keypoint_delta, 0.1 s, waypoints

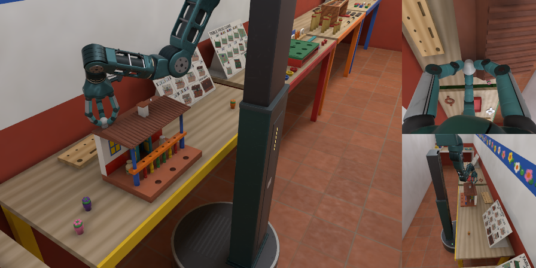R -323 536 956, 0 100 0, 40 0 -91, 22, tips 0 -20 152, 17 10 153, -16 9 152. Base. Camera 774, 0 53 85, 100 0 0

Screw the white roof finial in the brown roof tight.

R501499500506500486494500514t500519490i477486485m522487486 B500500500
